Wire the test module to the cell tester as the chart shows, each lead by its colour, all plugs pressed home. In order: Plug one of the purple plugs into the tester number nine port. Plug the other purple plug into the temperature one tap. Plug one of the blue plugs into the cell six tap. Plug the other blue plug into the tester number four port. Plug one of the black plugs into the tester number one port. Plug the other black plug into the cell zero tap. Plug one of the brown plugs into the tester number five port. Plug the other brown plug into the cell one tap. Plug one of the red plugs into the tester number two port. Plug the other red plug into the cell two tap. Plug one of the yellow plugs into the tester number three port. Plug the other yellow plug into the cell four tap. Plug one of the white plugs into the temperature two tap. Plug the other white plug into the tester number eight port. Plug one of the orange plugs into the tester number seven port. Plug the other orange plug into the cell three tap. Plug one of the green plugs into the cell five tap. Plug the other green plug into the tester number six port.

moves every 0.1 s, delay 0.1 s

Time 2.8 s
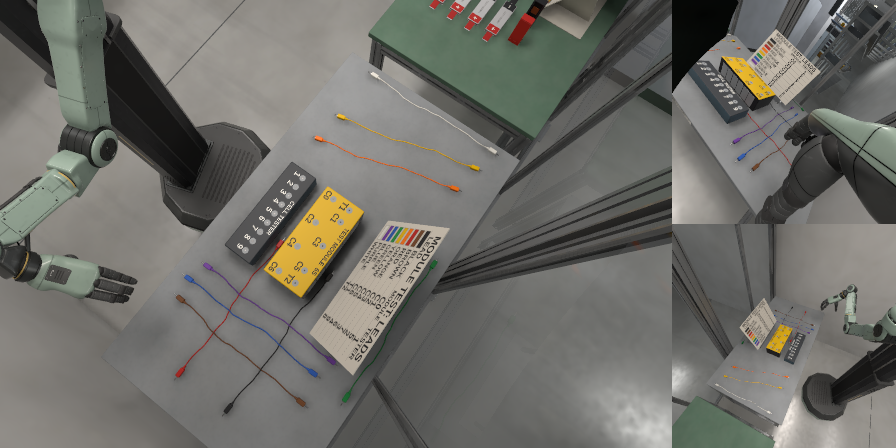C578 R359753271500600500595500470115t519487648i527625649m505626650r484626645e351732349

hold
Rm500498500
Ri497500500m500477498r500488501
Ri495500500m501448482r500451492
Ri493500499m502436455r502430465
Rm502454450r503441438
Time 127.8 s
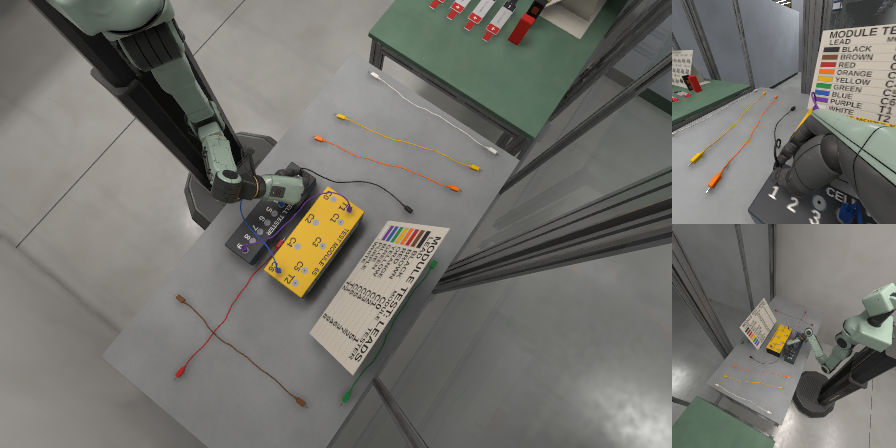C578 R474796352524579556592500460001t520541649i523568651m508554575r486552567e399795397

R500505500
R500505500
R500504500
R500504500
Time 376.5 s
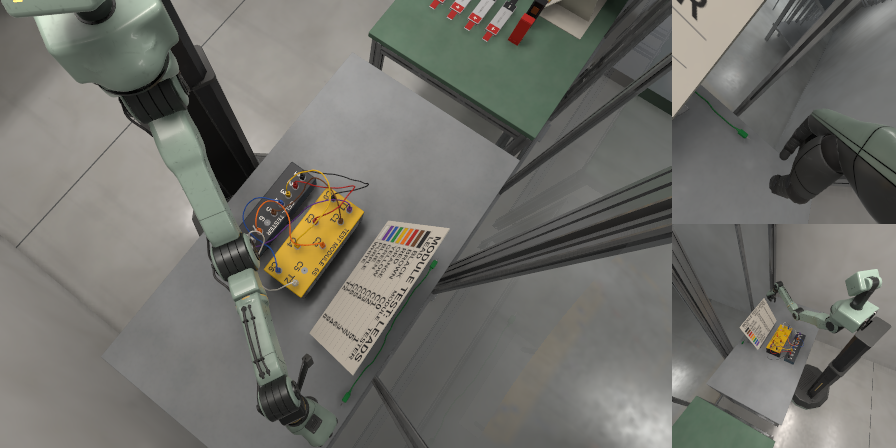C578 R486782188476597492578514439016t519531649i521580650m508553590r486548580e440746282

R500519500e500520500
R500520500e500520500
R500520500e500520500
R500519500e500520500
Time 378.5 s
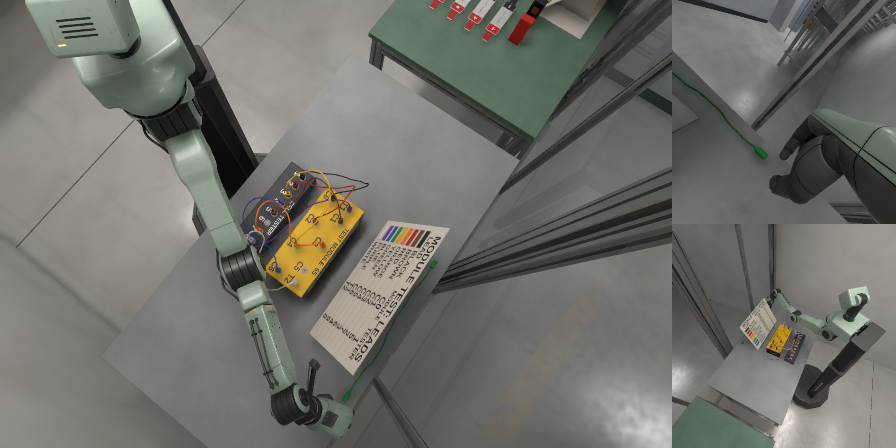C578 R503805187494600498589504455016t519531649i521580650m508553590r486548580e443755276

R516516504
R507513502500499498500
R502508501
hold
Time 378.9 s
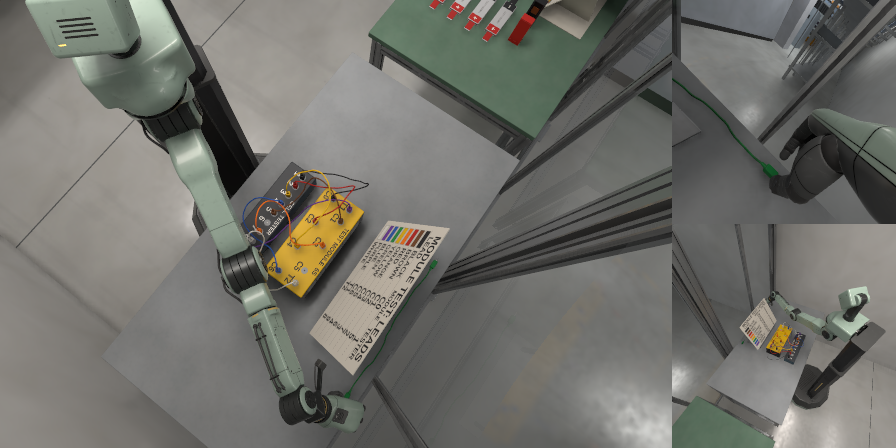C578 R509811189499600500591501459016t519531649i521580650m508553590r486548580e444753275

hold
hold
hold
R500502500501503499500
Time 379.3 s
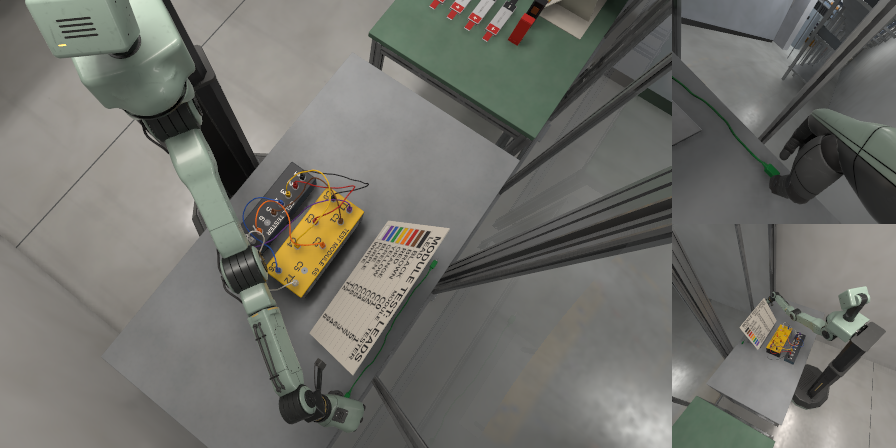C578 R509812189500600500591500459016t519531649i521580650m508553590r486548580e444754275

R500503499502505499500
R500505499502507499500
R500506499502509499500
R500509500502508499500
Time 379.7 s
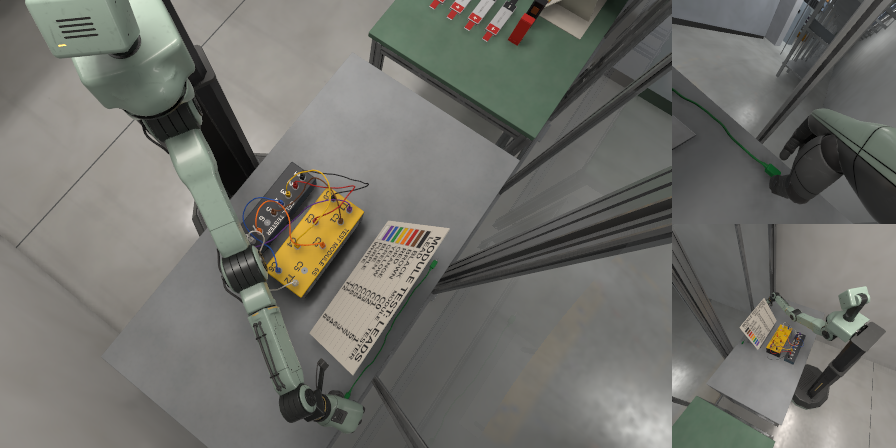C578 R509814189502600503586500449016t519531649i521580650m508553590r486548580e444756276

R500509499501505499500
R500511500501503500500
R499511500
R500506500
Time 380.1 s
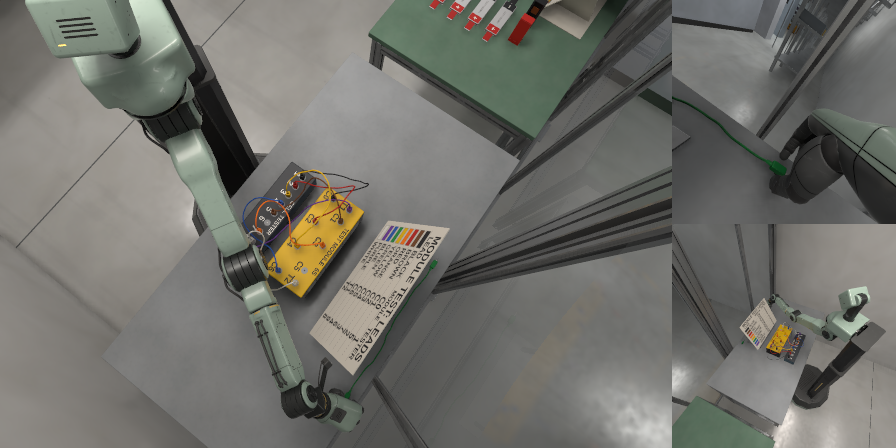C578 R509818189502600505583501445016t519531649i521580650m508553590r486548580e444757277

hold
hold
Rt500505500i500496500
R499502500500500500500t500506500i500495500
Rt500506500i500494500
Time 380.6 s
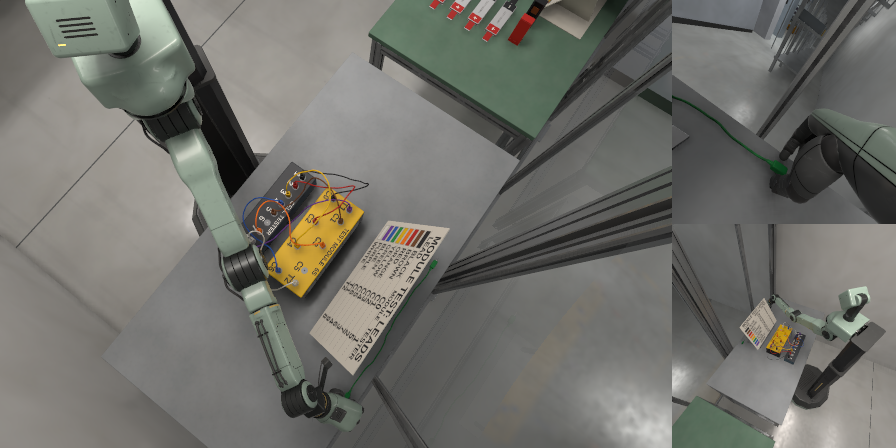C578 R510818189503600504583500445013t519534649i521578650m508553590r486548580e444757277

Rt500505500i501494500
Rt500505500i501494500
Rt500505500i501493500
Rt500505500i501493500
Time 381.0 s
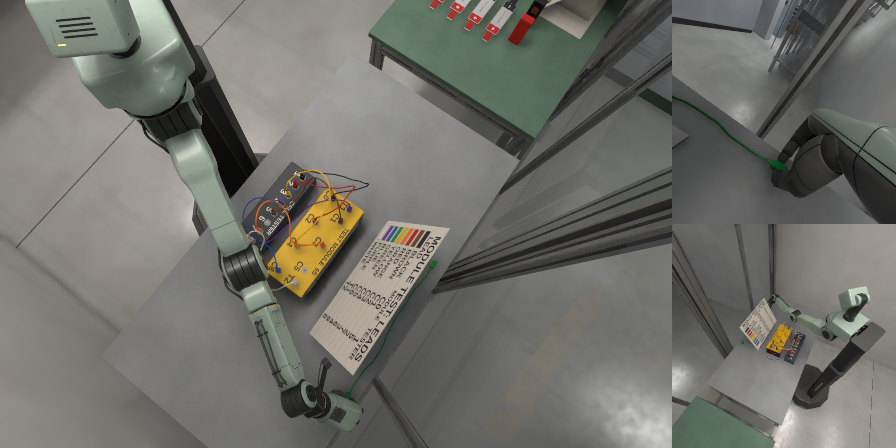C578 R509818188503600504583499445003t519540649i521572651m508553590r486548580e444757277

Rt500503499i500495498
Rt501509497i502489496m500500497r500501497
Rt502516494i503483493m500499496r500500496
Rt502518493i503482493
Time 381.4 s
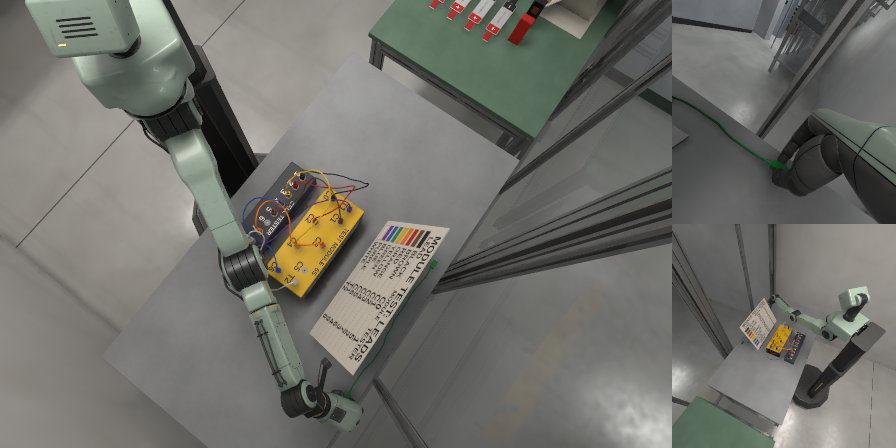C578 R509818188503600504583500445001t519541649i522570650m508553588r486549578e444757277

Rt502518494i503482493m500500496r500500496
Rm500500496
Rm500500496r500500497
R500502501m500500496r500501497
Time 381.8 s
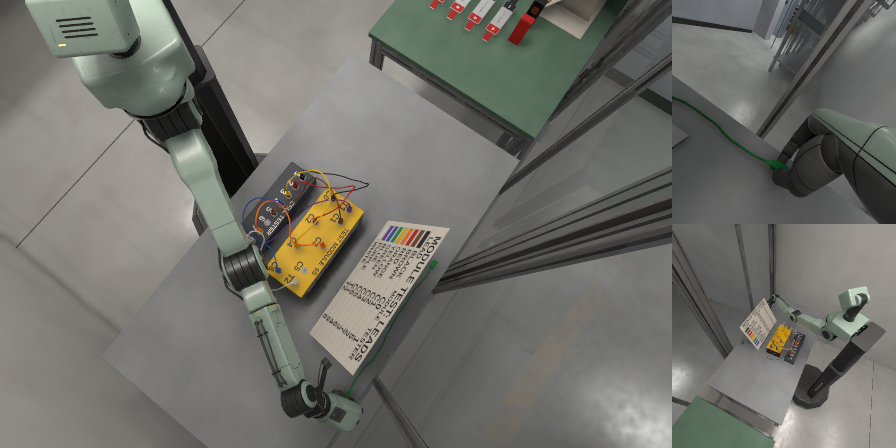C578 R509818188503600504583500445000t519542648i522569650m508552582r486548574e444757277

R500500501
R500494501m500500496r500501497e500492500
R500485500e500483500
R500477500m500501497r500501497e500480500
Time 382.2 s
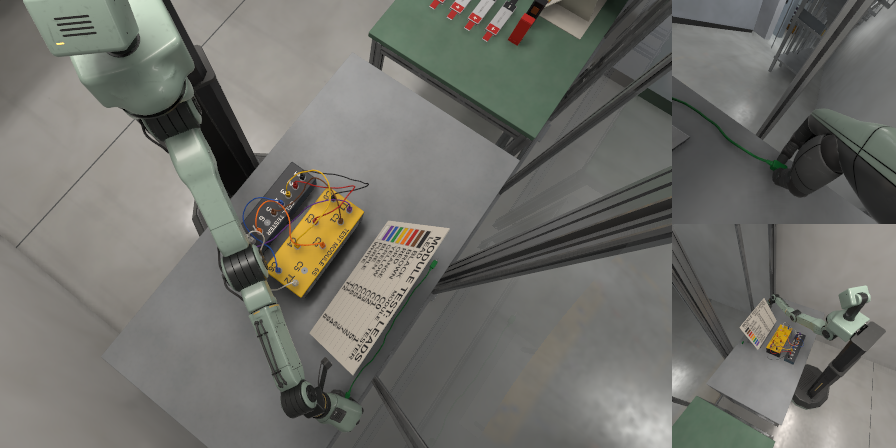C578 R509816188503600504583500445000t519542648i522569650m508552578r486550570e444756277

R499476501e500481500
R500478500e500480500
R500480500m500501499r500501499e500480500
R500480500e500480500
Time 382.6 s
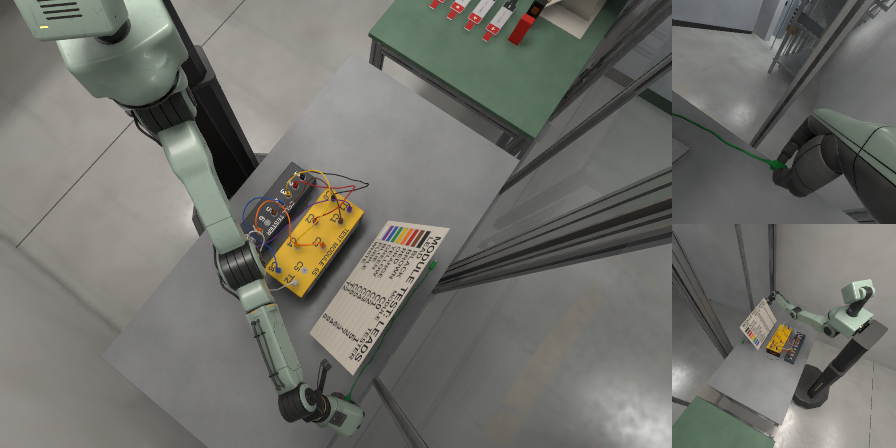C578 R509805189503600504583500445000t519542648i522569650m508554576r486551568e444745277

R500481500e500480500
R500483500e500480500
R500488500e500481500
hold
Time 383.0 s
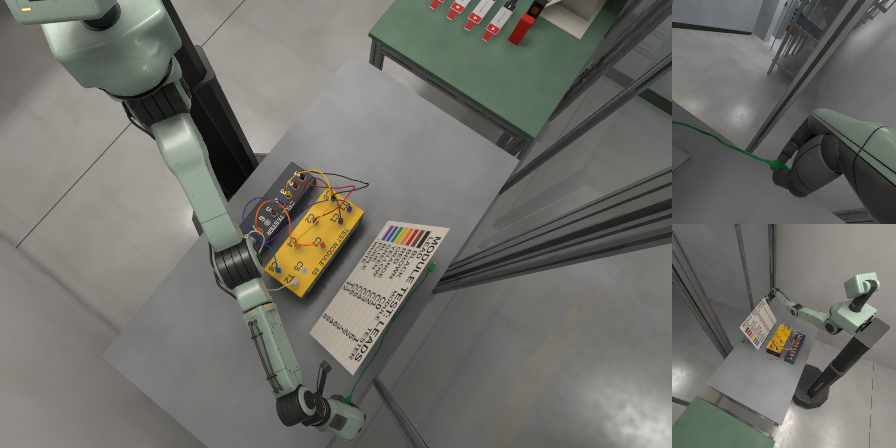C578 R509798189503600504583500445000t519542648i522569650m508554576r486551567e444738277

hold
hold
Rt504518495
hold
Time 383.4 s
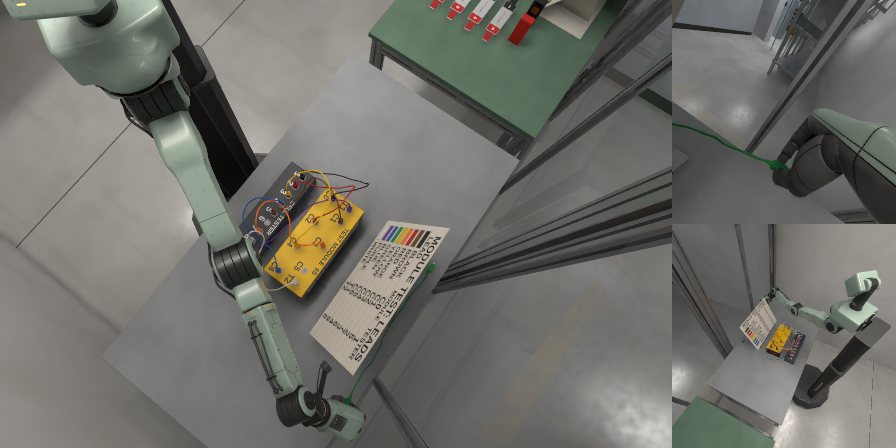C578 R509798189503600504583500445000t519542648i522569650m508554576r486551567e444736277

R499497499499500500500
R496490497498502498500
R491484494496504496500
R486481490493506494500
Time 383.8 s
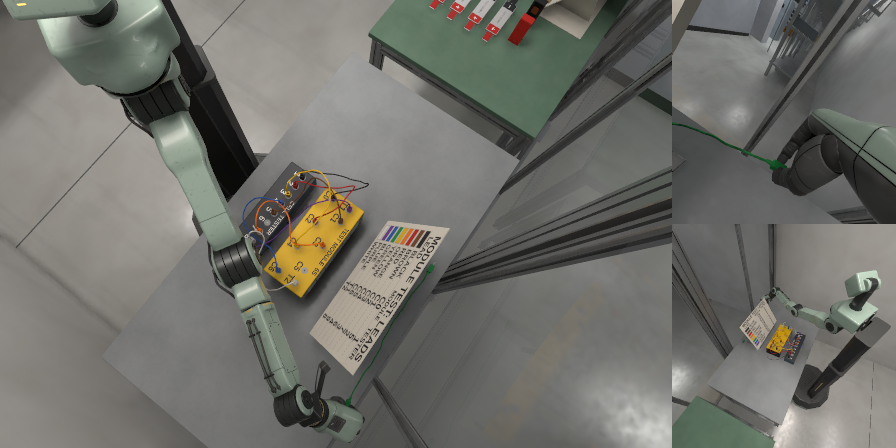C578 R508794187506600500581495442000t520542649i522569650m508554576r486551567e442741279

R483480487491507491500
R480479486490509490500
R479477484490510489500
R478476482490511488500
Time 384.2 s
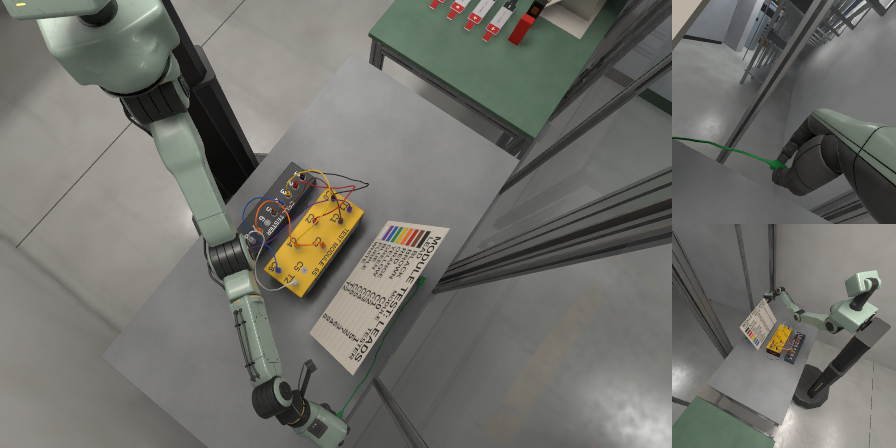C578 R500784180520597484571475434000t520542649i522569650m508554576r486551567e434753284

R476475480491512488500
R474474479492512488500
R473472477493512487500
R471470475495512488500
